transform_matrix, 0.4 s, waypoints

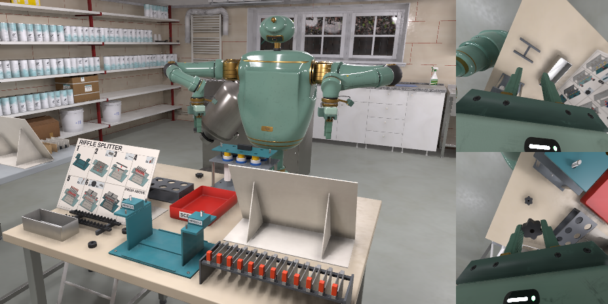R 309 -299 257, 0 0 -100, 72 69 0, 36. L 342 324 299, 0 0 -100, 96 30 0, 40. Base. Camera 1938 570 663, -88 -38 -27, -40 92 1
right matrix: -0.690 0.724 0.002 0.309 0.724 0.690 0.002 -0.299 0.000 0.003 -1.000 0.257; gripper: 0.036
left matrix: -0.297 0.955 -0.004 0.342 0.955 0.297 0.000 0.324 0.001 -0.003 -1.000 0.299; gripper: 0.040
base: 0.000 0.000 0.000

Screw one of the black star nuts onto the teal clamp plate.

right matrix: -0.930 0.368 0.004 0.319 0.368 0.930 0.006 -0.208 -0.002 0.007 -1.000 0.272; gripper: 0.029
left matrix: -0.296 0.955 -0.004 0.342 0.955 0.296 0.000 0.324 0.001 -0.004 -1.000 0.299
